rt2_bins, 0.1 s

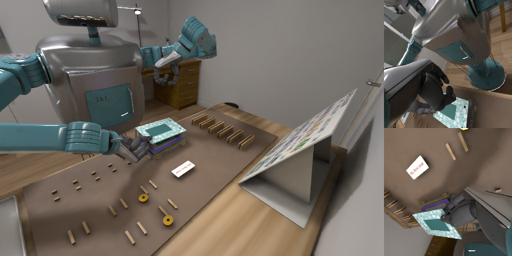R 493 -23 880, -26 96 -4, 0 -4 -100, 0, tips 16 39 124, 21 53 125, 4 51 126. L 391 138 1012, 0 0 -100, 70 71 0, 2, tips 18 -35 106, 18 -59 108, 6 -44 74. Base. Camera 932 -276 1230, -59 62 -52, 71 70 4

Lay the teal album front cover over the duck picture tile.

0 128 128 127 127 122 129 255 128 128 128 128 128 128 128 128 128 128 128 128 128 128 128 250 128 128 128 128 128 128 128 128 128 128 128 128
